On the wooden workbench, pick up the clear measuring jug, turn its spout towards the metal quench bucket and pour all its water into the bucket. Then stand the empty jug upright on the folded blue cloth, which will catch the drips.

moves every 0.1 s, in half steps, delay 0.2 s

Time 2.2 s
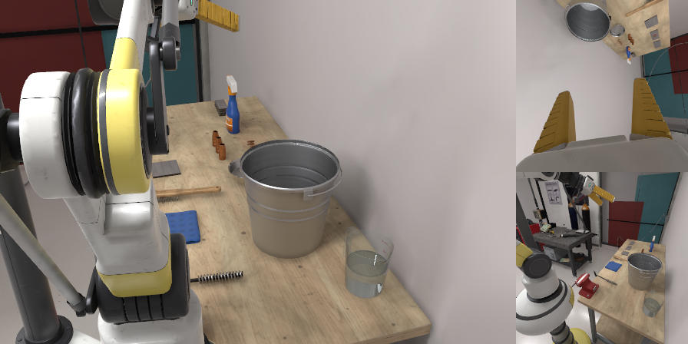C531 R478577505533552579405517528111e470553344

hold
R503504500
R510512501499502501500
R520524503499506504500
R530540507496510507500
R543556508494514509500
R552570509494518511500
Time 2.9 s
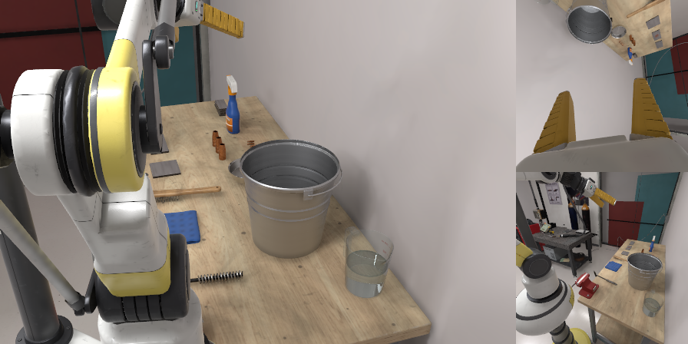C531 R481581505534554577406515531111e468553344

R559578508493518513500
R564578506492518514500
R565582508492520514500
R564582506492520514500
R562580505492520514500
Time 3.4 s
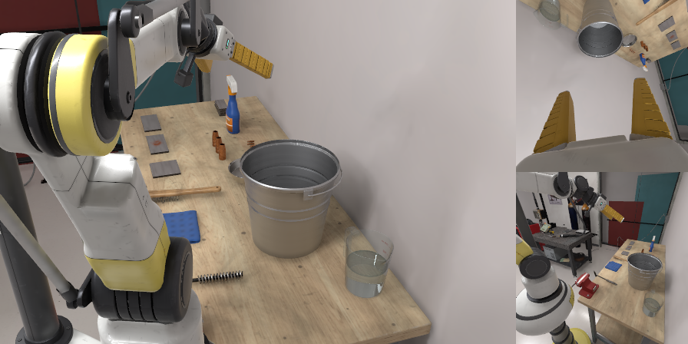C531 R497602508539562568411506545111e461548353

R564582506492520514500
R564582506492518514500
R562580508492516514500
R561578506492518514500
R562578505492518514467
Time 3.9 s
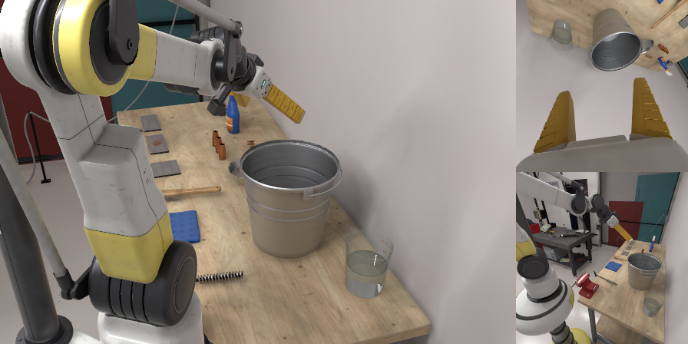C531 R514625511541571557420498559111e459542372

R564582506492516517500
R564582506492516517500
R562580505493516516500
R561582506493516516500
R561582506492514517500
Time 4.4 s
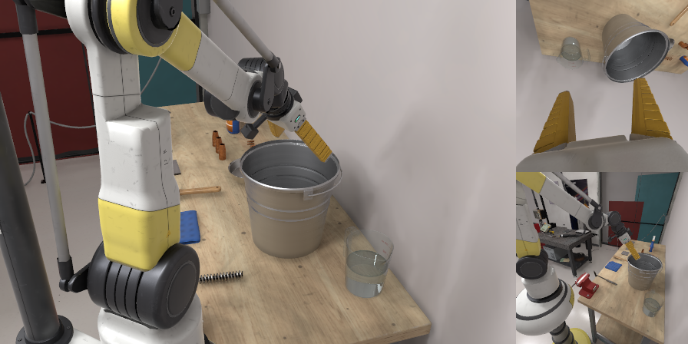C531 R532647513537581546430491571111e467540397

R562580508492514517500
R562582508492514517500
R559580508492512517500
R561580509492512517500
R564580509492512517500
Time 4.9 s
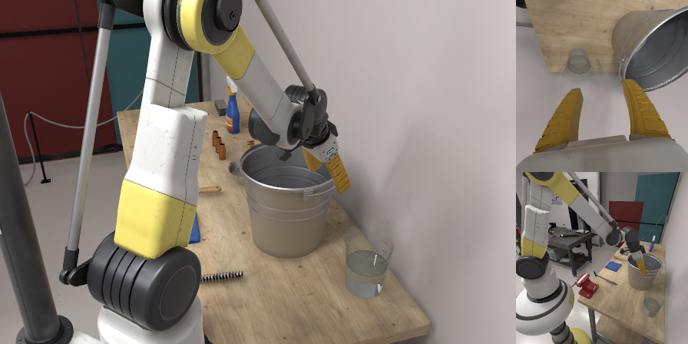C531 R549670515529589536442486580078e483547421

R561578509493512518500
R559578508493512518500
R552570507493510516500
R544556507496508513500
R530538504497506509500
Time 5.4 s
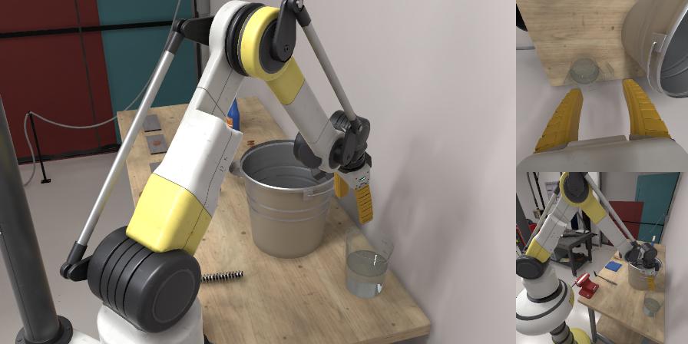C531 R566693518517595527454483587078e502562438

R518524501497504506500
R510512501
R504506501
R500500500500500500500
hold
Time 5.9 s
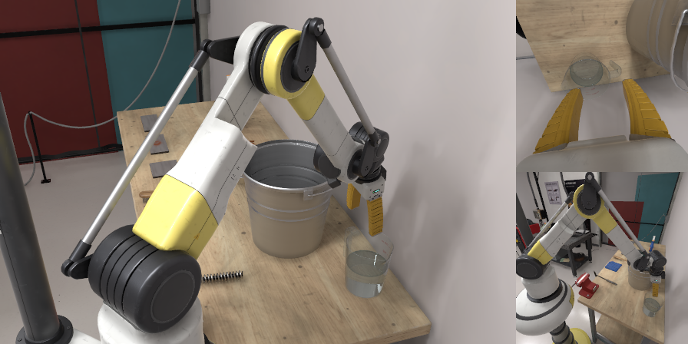C531 R572701519512596524459483589078e511572443

hold
R499504504
R496510513
R493522527500502500500
R489536540
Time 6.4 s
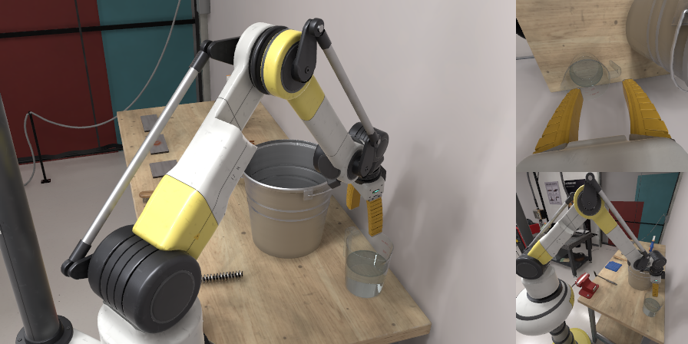C531 R571702520512596524459483589078e511573444

R488550547500502500500
R489562548500504500500
R493566538
R502564518
R506556503
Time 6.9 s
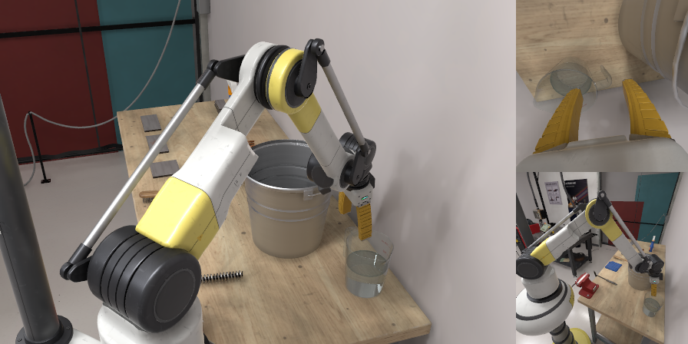C531 R568714531512596524461483591078e512582452

R506550500500500500460
R504540501500500500460
R504530501500500500460
R503516500
R500506500500500500460
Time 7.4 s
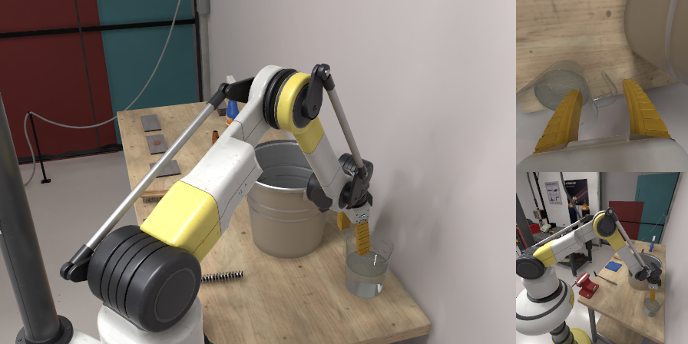C531 R570728533513596524461483591078e516594458

R500500500500500500460
R500500500501500501490
R500500500501500501490
R500500500501500501490
hold
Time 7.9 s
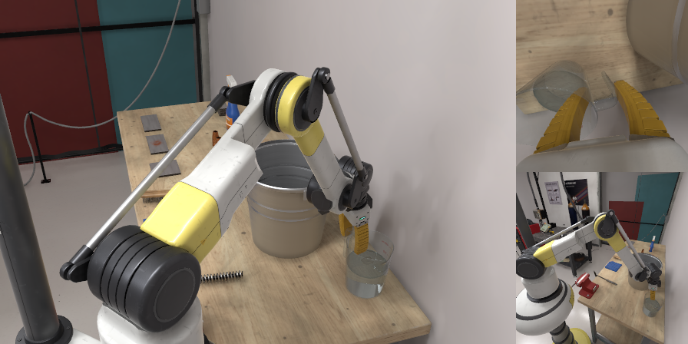C531 R570729533513596523461484591049e516596459

hold
hold
hold
hold
R503496494
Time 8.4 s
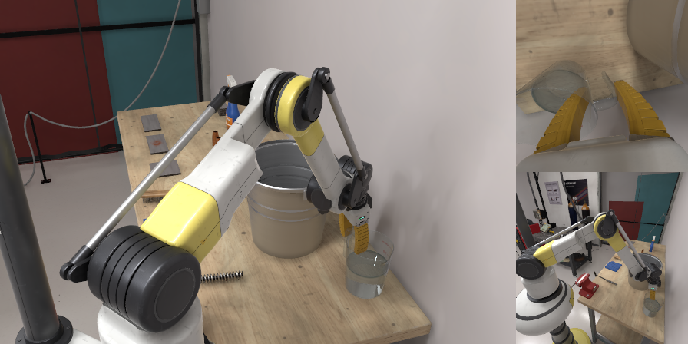C531 R570729533513597522461484591048e516596459

R506488486501502501500
R510476476497506500500
R512466470491512497490
R511464474486518497490
R510466482482524499490
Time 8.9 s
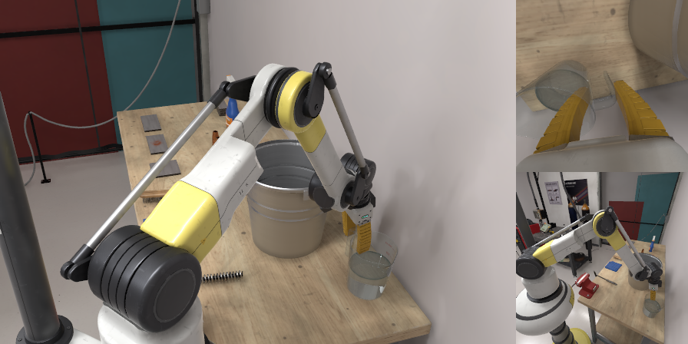C531 R571726529514597521465485592047e516593457

R511466489482530499490
R511468491482532499490
R507464493483532500490
R508466491486532500490
R508468489490532499500
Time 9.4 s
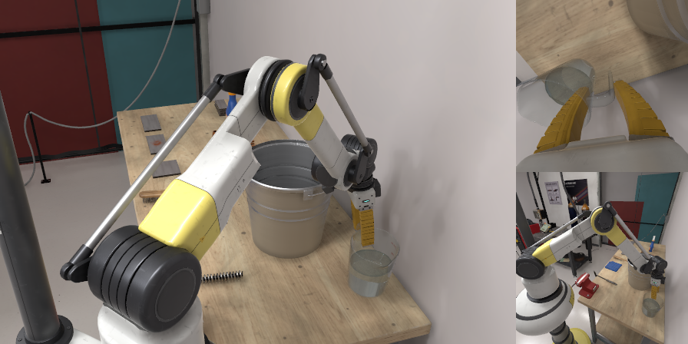C531 R575716525516599500494501600046e513590457

R507468484493534499500
R504466484496534499500
R504466484497534500500
R504466484497534500500
R501468484494534500500
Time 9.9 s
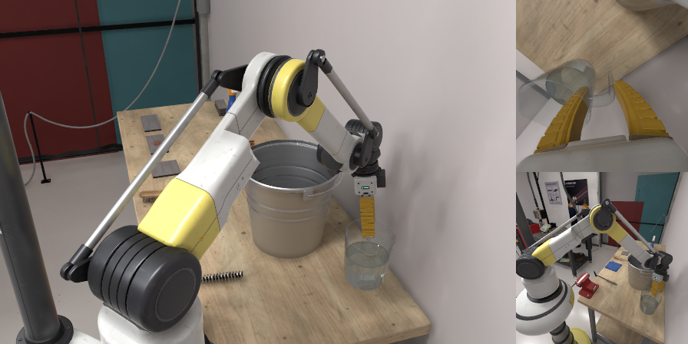C531 R577709522515599492523504597046e513588456

R501466484494536500500
R498466484497534500500
R498468484497534500500
R497468483496534501500
R496468484496534501500
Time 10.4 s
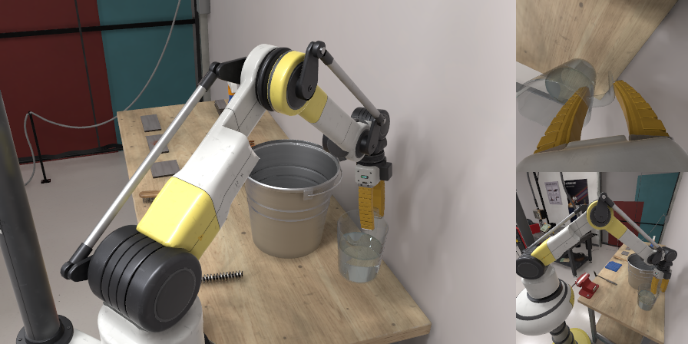C531 R577700517511599487558504582046e512583453

R494468486497534503500
R493466485497534503500
R493466485497534503500
R493466487496534501500
R490464487496534501500
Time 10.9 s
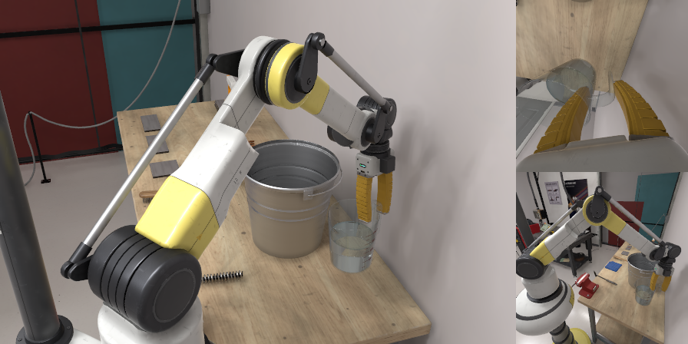C531 R576693514506599485580504560046e512579450

R489464489497534503500
R489464489499536504500
R489464492499534501500
R489462494497534500500
R489460494499534499500
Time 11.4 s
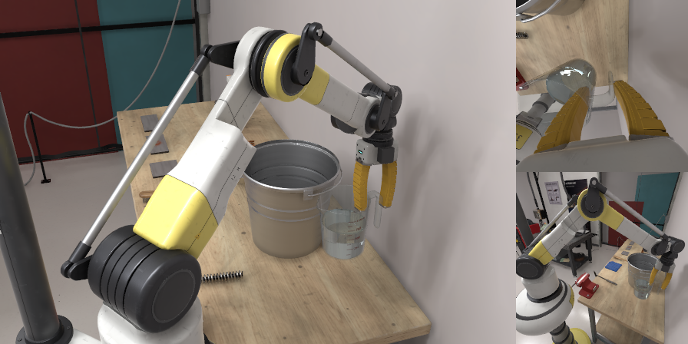C531 R573684511501599483595504530046e510574446

R489460494500534497500
R491462494500532497500
R491462497500532497500
R494466497497534497500
R496468496497536497500
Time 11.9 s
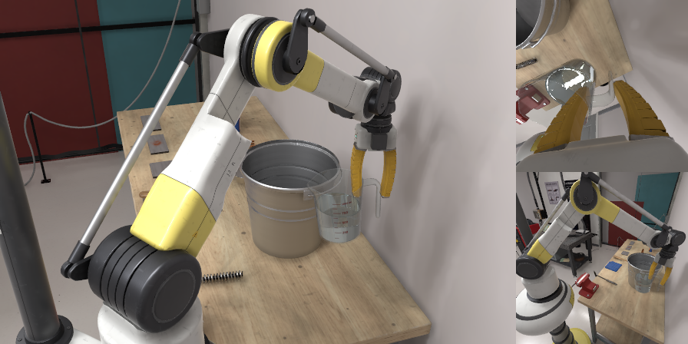C531 R571674509501599484600498494046e506568442

R497472497497534497500
R497474497499532499500
R497476497500534500500
R499478496500534500500
R500480494499534501500
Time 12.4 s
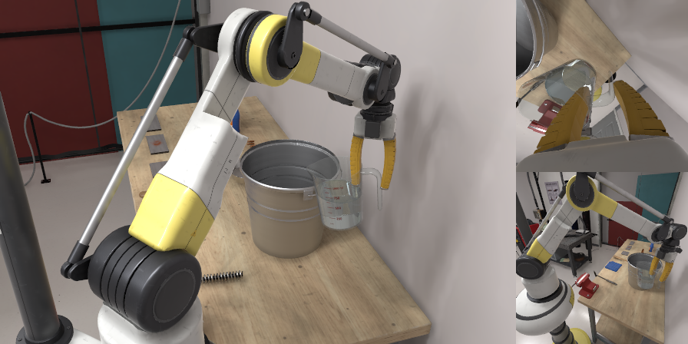C531 R570668509500598482593493464046e505566441

R500482494499534501500
R499484496500534500500
R496484496501532501500
R496486496501528504500
R499490496501522504500
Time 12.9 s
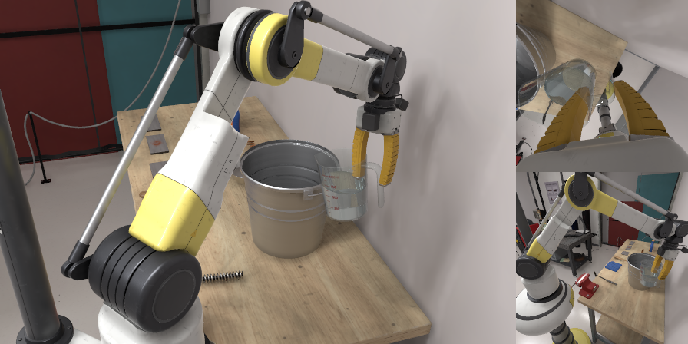C531 R570664508497598482575490435046e505565440

R500492497501516501500
R499492499503508503500
hold
hold
R500496500503500503500
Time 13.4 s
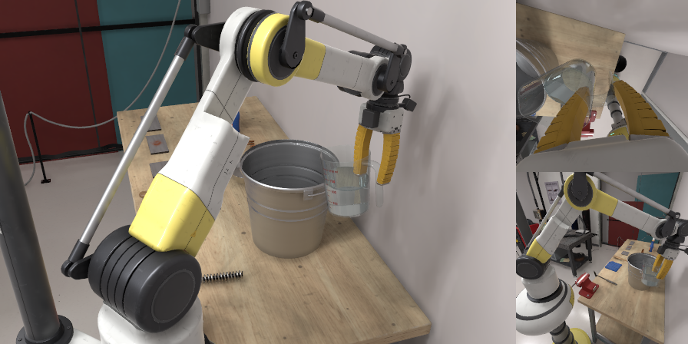C531 R570662507493598482564491424046e506565439

hold
R497494500
R499490504501498501500
R502484510499498499500
R503474523494496492500
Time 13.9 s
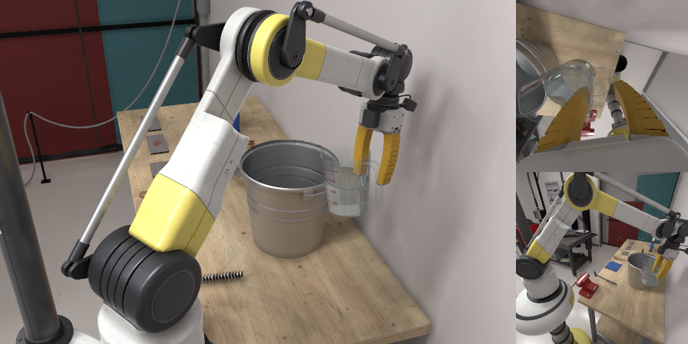C531 R570662507493598482565491424046e506565439

R500464537490492487500
R491452558487488485500
R484444571486486480500
R481452568486486478500
R482466558484486476500
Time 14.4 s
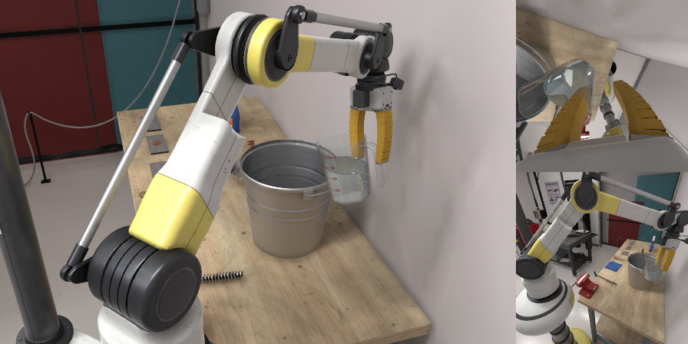C531 R569654517506596472568475431046e503568445

R488478544486488480500
R490486533487488485500
R495492523489490486500
R496494518491492486500
R496494518493492487500
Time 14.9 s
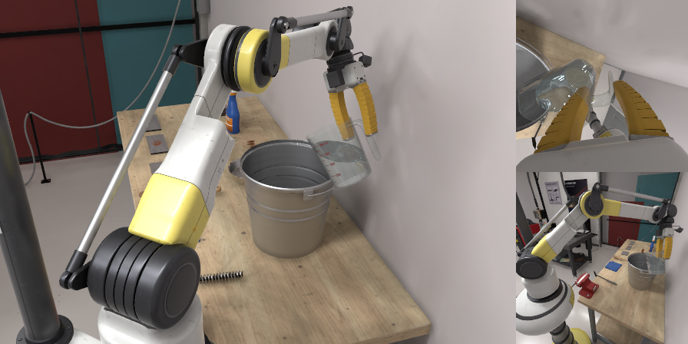C531 R565647530530587460567451444046e497576456

R496494518491492489500
R495494517491494489500
R493494518493494487500
R493494518493492487500
R492494517493492487500
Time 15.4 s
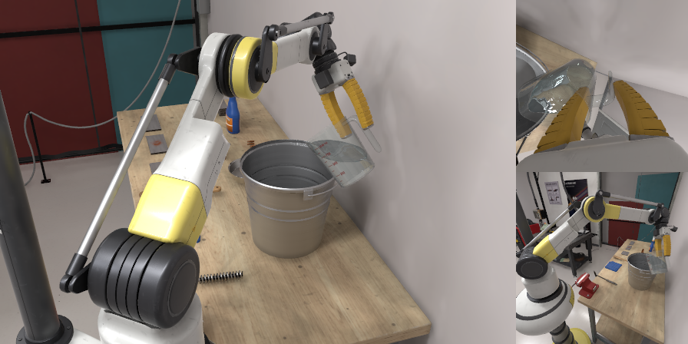C531 R564647535544578455563438454046e494581462

R490496518493492487500
R490496518491492486500
R489496517493494487500
R487496519493494487500
R489496517493492487500
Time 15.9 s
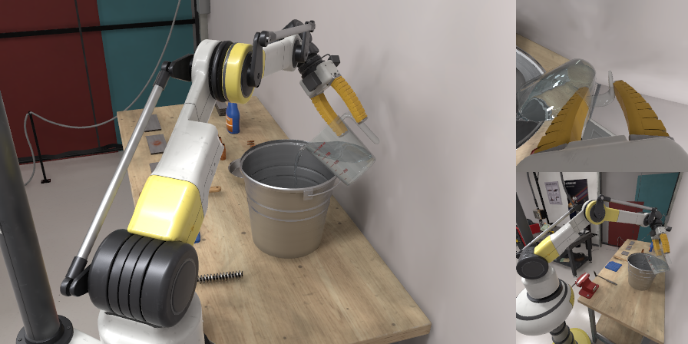C531 R562647541558566453556426464046e489586467

R486498517493492485500
R486498517493494485500
R486496517494494486500
R485496516494492486500
R483496514494492486500
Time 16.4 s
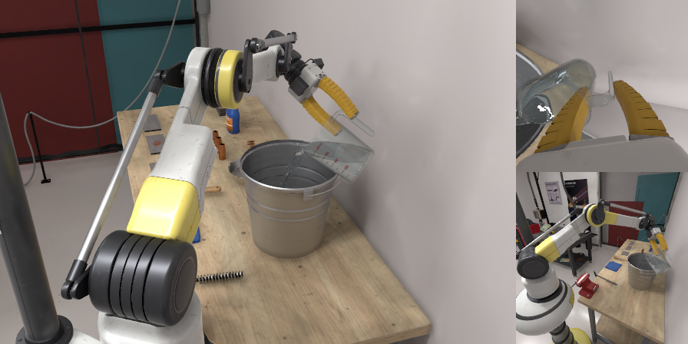C531 R559647545569555453548417473046e486589470

R482496516494492486500
R485496516494494486500
R485494516493494485500
R482492516493494485500
R480492514494492486500
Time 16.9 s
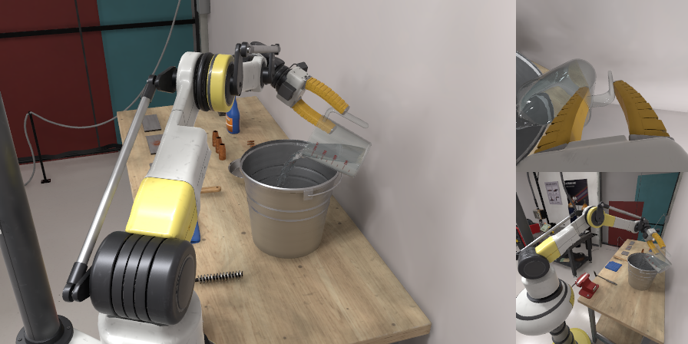C531 R554646550580540456536409481046e481593473

R480492512496492484500
R480492512496494484500
R479492513494494483500
R479492513494492483500
R479492513496492484500
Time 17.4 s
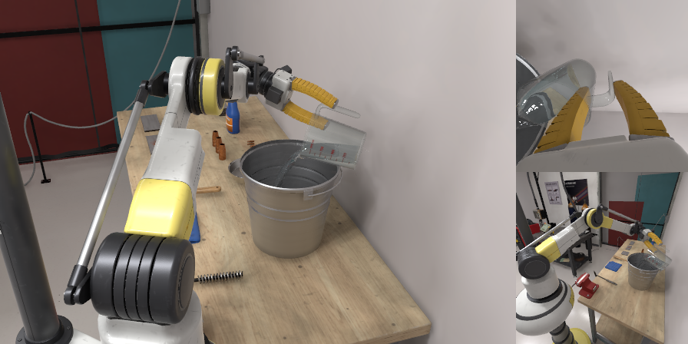C531 R549644553588526460523403488046e477596475

R479492510496494484500
R476492513496492482500
R472492514494490477500
R469494512494490477500
R468496510496490476500
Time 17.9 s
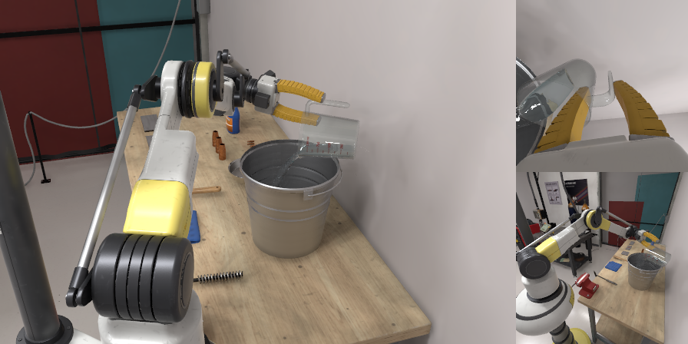C531 R543642557593510466508401493046e473597477

R468496510497490475500
R469498509496490476500
R472500506496492479500
R480500503498494484500
R489500503500496492500
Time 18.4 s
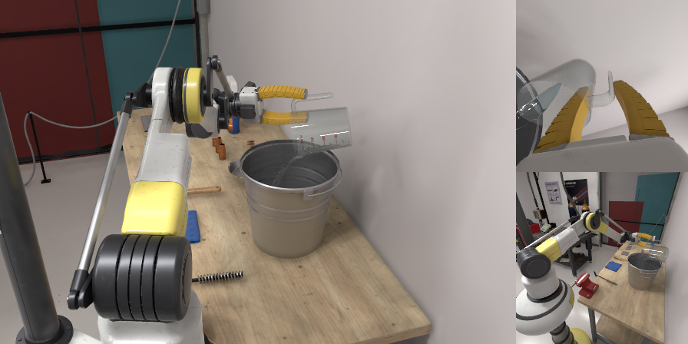C531 R535642559596488475486401496046e468601478

R496500501499500496500
R500498500499500496500
hold
hold
hold
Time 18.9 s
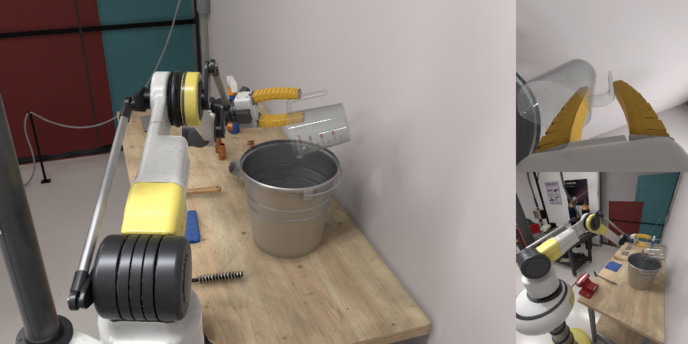C531 R532642560596481478480402497046e467603479

hold
hold
R500500500499500499500
hold
hold
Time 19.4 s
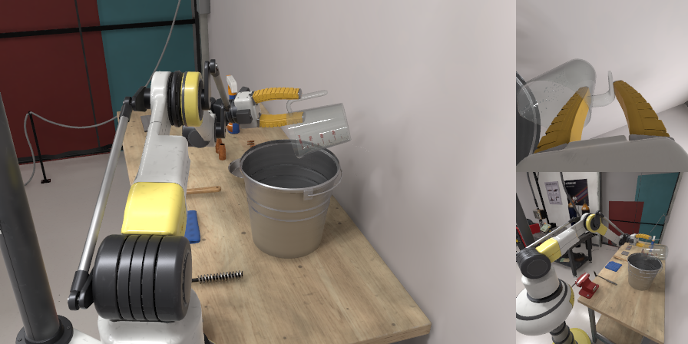C531 R532642560596481478480402497046e467603479

hold
hold
hold
hold
hold
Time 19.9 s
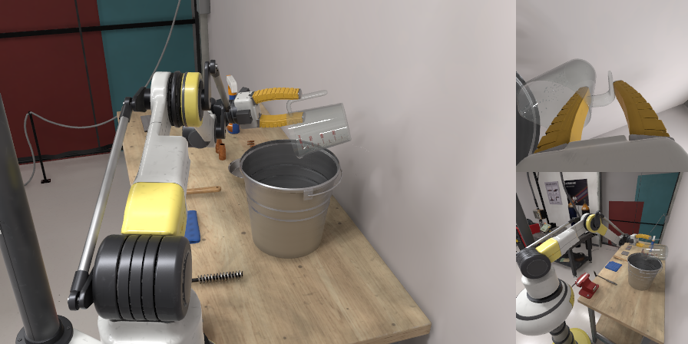C531 R532642560596480478479402497046e467603479

hold
hold
hold
hold
hold
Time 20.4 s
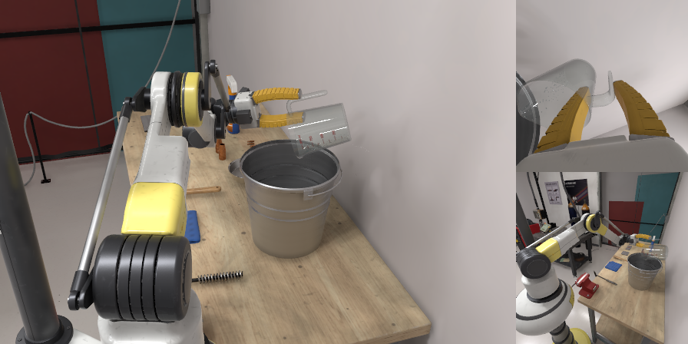C531 R532642560596480478479402497046e467603479

hold
hold
hold
hold
hold
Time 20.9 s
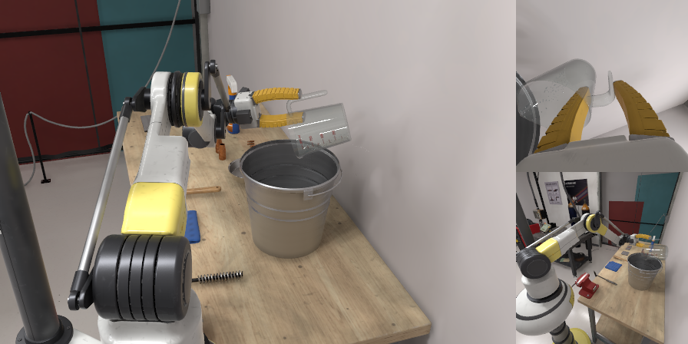C531 R532642560596480478479402497046e467603479

hold
hold
hold
hold
hold
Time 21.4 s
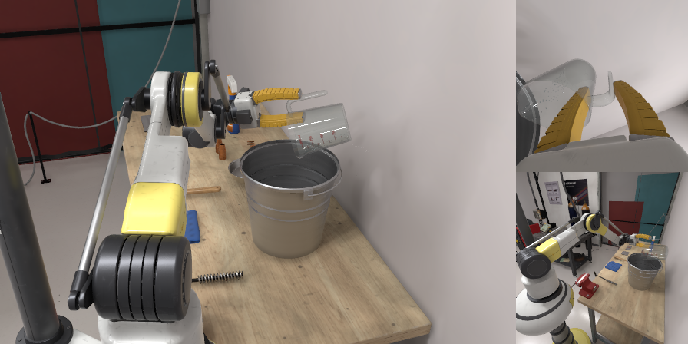C531 R532642560596480478479402497046e467603479

hold
hold
hold
hold
hold
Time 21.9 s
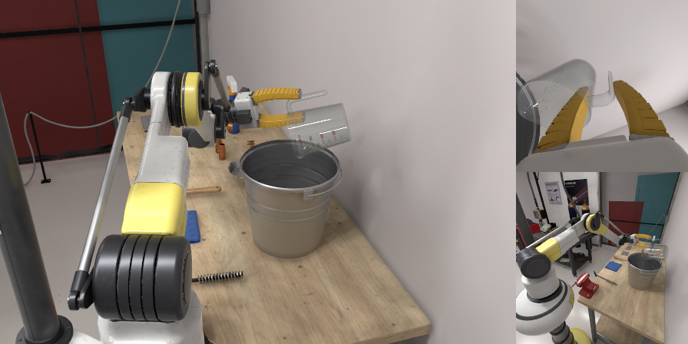C531 R532642560596480478479402497046e467603479

hold
hold
hold
hold
hold
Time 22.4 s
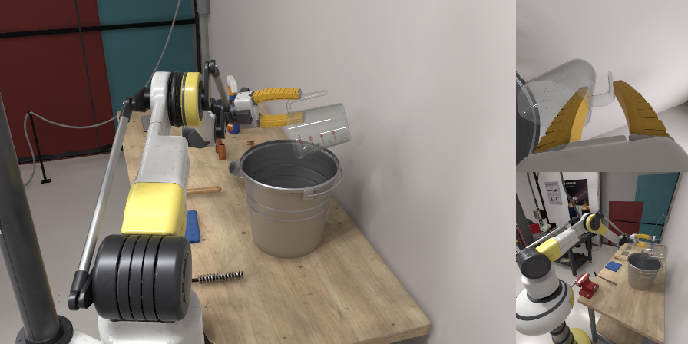C531 R532642560596480478479402497046e467603479

hold
hold
hold
hold
hold
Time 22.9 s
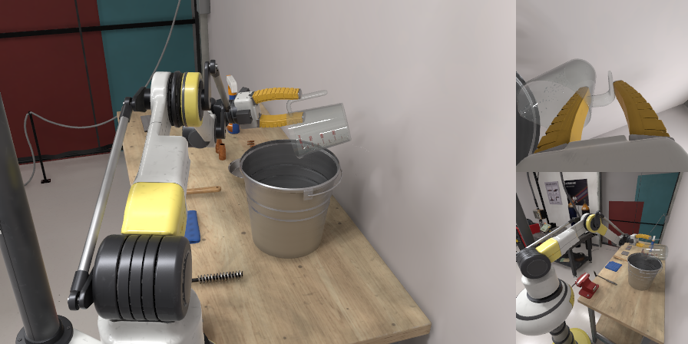C531 R532642560596480478479402497046e467603479

hold
R504500499500500503500
R510498498501500507500
R523498497503500514500
R532500495503500520500
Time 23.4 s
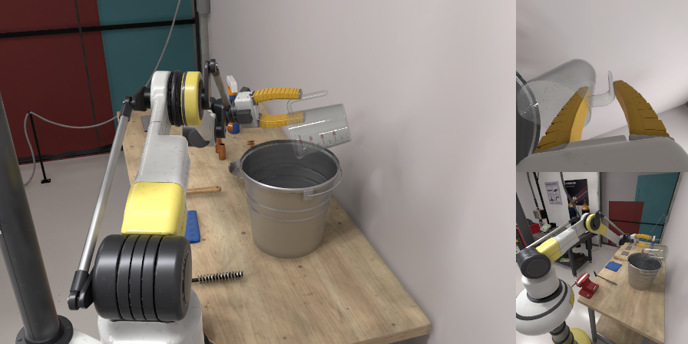C531 R533642560596482478481402497046e467603479

R542502494502500527500
R549504495503500534500
R552506495505500535500
R554510494505500535500
R554514494505498535500
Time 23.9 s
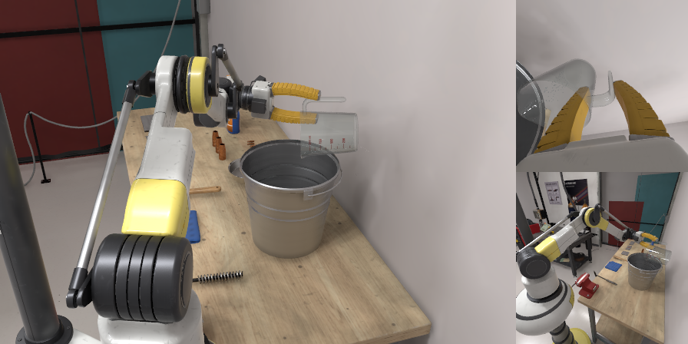C531 R544643559597507477506400495046e471595476

R554514494506498537500
R541506495505500535500
R521496498505500535500
R494488500505498535500
R470482499505498535500
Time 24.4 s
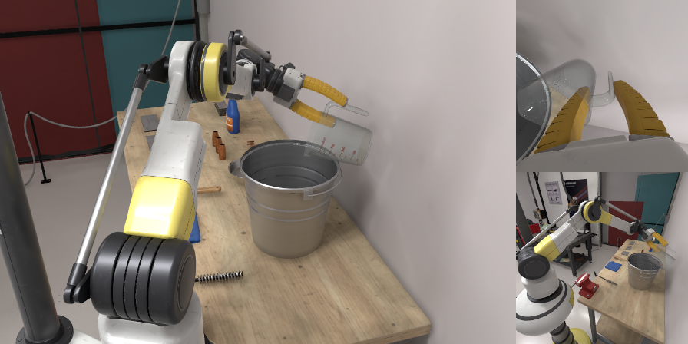C531 R557645558589541478540409491046e479586470

R449478501506500537500
R435480504505502535500
R418484507505502535500
R407490507505502535500
R398496507505502535500
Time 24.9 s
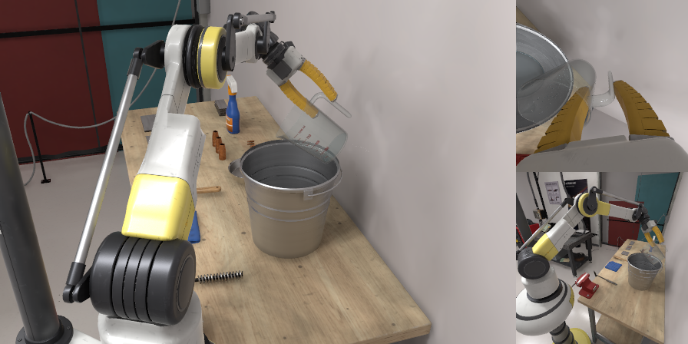C531 R545641558569569480568428488046e479578464

R394504508503502534500
R391516511503504534500
R391524511505504532500
R395534510505504530500
R401542510505504530500
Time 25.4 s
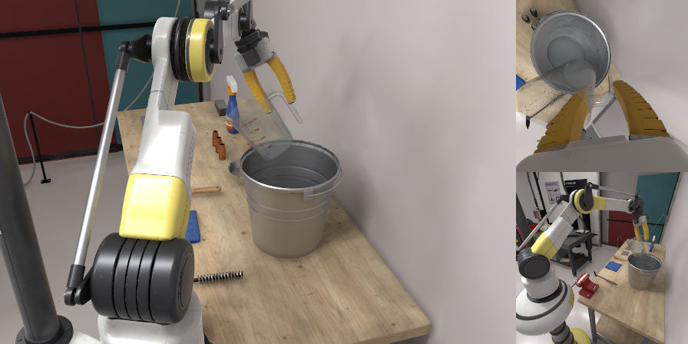C531 R516642560543588481587454484046e474574462

R403552511505504530500
R407560512503504528500
R414566511503504525500
R419574511504504524500
R428580511504504524500
